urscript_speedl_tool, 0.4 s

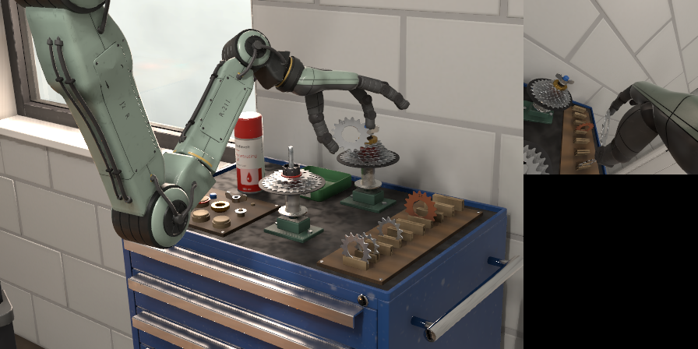R 150 450 1510, 39 92 1, 87 -37 33, 100, tips 18 9 148, 27 95 150, 5 161 140, -19 155 133. Base. Camera 656, -2 33 94, 100 5 0

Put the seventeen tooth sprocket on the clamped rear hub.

speedl(in_tool([0.038, -0.037, -0.034, -0.11, -0.19, -0.51]), a=5)
rq_move(68)
set_thumb([0.000, 0.000, 0.000])
set_index([0.000, 0.000, 0.000])
set_middle([0.000, 0.000, 0.000])
set_ring([0.000, 0.000, 0.000])
set_base([0.000, 0.000, 0.000])
